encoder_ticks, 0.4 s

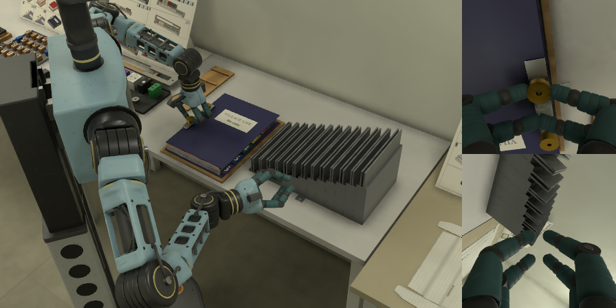R joints -9 64 -44 133 -60 -45 62, 442 -181 170, 96 23 -14, -5 65 76, 9, tips 19 -13 131, 19 13 131, -19 13 131, -19 -13 131. L joints 3 75 -35 128 58 -76 -17, 314 299 44, 0 0 -100, -44 90 0, 17, tips 19 16 108, 19 -17 108, -19 -5 104, -19 5 104. Torso joints 750. Base. Camera 105 -1153 1211, 16 72 -67, 96 -27 -7
1941,2772,1550,3557,1366,1536,2753,9,19,-13,131,19,13,131,-19,13,131,-19,-13,131,2081,2900,1653,3505,2705,1181,1856,17,19,16,108,19,-17,108,-19,-5,104,-19,5,104,750,0,0,2048

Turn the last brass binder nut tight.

1941,2772,1550,3557,1365,1536,2754,9,19,-12,131,19,12,131,-19,13,131,-19,-12,131,2108,2888,1629,3505,2701,1170,1674,2,19,3,99,19,3,93,-19,5,96,-19,-5,96,750,0,0,2048
